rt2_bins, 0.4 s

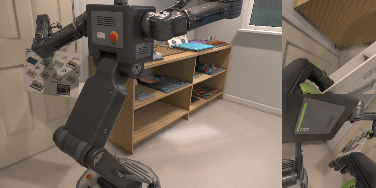R 311 -81 1159, -11 -10 -99, -67 74 0, 96, tips 16 -12 123, 21 104 125, 4 106 126, -13 107 122, -28 103 103. L 35 656 941, -28 -13 -95, -86 -42 30, 0, tips 15 -41 124, 23 -53 125, 6 -53 125, -9 -40 61, -20 -38 54. Base. Camera -729 -736 1254, 72 58 -37, 64 -77 3

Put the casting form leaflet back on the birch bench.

0 128 128 128 128 128 128 0 128 128 128 128 128 128 128 128 128 128 128 128 128 128 128 144 140 156 129 127 163 255 128 128 128 128 128 128 128 128 128 128 128 128 128 128 128 128 128 128
